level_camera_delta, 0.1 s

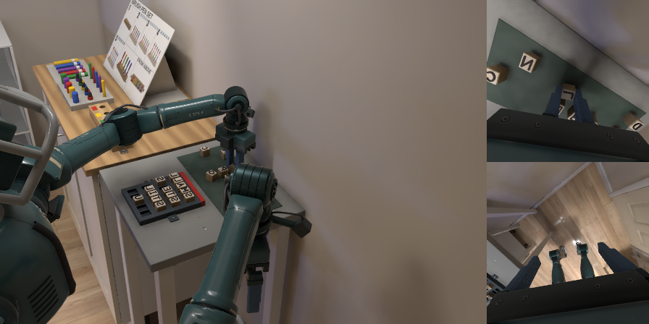R 31 668 613, 0 100 0, 14 0 -99, 110. L 3 812 1173, 0 100 0, 75 0 -66, 23. Base. Camera 837, 2 56 83, 100 -3 0

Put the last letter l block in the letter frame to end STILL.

R500500500 L500484500500500500491 B500500500
